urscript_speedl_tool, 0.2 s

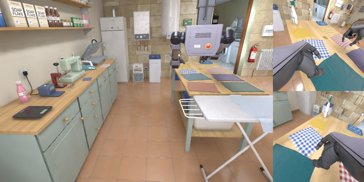R 883 472 2048, -33 93 -14, -8 12 99, 22, tips 15 21 125, 23 71 126, 5 43 74, -11 40 66, -27 38 60. L 629 473 2029, 62 69 -37, -34 -18 -92, 21, tips 15 -21 125, 23 -71 125, 5 -44 74, -11 -40 66, -27 -37 60. Base. Camera 1459, -2 39 92, 100 4 0

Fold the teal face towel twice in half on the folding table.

speedl(in_tool([-0.032, 0.011, 0.089, 0.00, 0.00, 0.00]), a=5) # right
rq_move(198) # right
set_thumb([0.000, 0.000, 0.000]) # right
set_index([0.000, 0.000, 0.000]) # right
set_middle([0.000, 0.000, 0.000]) # right
set_ring([0.000, 0.000, 0.000]) # right
set_little([0.000, 0.000, 0.000]) # right
speedl(in_tool([-0.066, -0.017, 0.066, 0.00, 0.00, 0.00]), a=5) # left
rq_move(199) # left
set_thumb([0.000, 0.000, 0.000]) # left
set_index([0.000, 0.000, 0.000]) # left
set_middle([0.000, 0.000, 0.000]) # left
set_ring([0.000, 0.000, 0.000]) # left
set_little([0.000, 0.000, 0.000]) # left
set_base([0.000, 0.000, 0.00])
